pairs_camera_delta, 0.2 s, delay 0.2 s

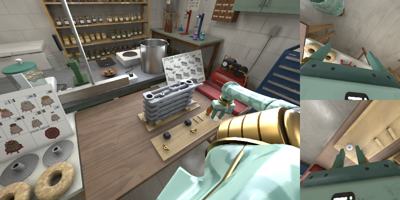R 419 107 733, -1 76 65, -100 -4 3, 33. L -435 363 20, 1 76 65, -69 47 -55, 110. Base. Head -46 40. Camera 579, 0 -76 -65

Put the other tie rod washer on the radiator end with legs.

R: position x=+1 y=+9 z=+6 | L: position x=+0 y=+0 z=+0 | base forward=+0 left=+0 turn_left=+0.0
